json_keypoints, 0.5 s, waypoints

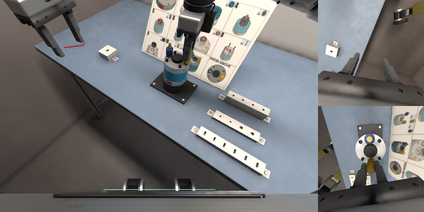R 468 -85 172, 0 0 -100, 90 -43 0, 22. L 450 239 212, 0 0 -100, -90 44 0, 59. Base. Head 0 57. Camera 110 0 439, 54 0 -84, 0 -100 0
{"right": {"points": [468.3, -85.7, 291.7, 449.3, -76.3, 171.8, 486.8, -94.3, 171.7]}, "left": {"points": [449.7, 238.5, 332.1, 414.0, 256.1, 212.1, 485.6, 221.5, 212.1]}, "base": [0.0, 0.0, 0.000], "head": [0.000, 1.000]}

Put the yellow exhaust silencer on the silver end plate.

{"right": {"points": [468.3, -84.6, 289.5, 452.7, -76.9, 169.5, 483.3, -91.5, 169.4]}, "left": {"points": [449.8, 238.7, 332.5, 414.1, 256.0, 212.5, 485.5, 221.2, 212.6]}, "base": [0.4, 0.0, 0.000], "head": [0.000, 0.998]}
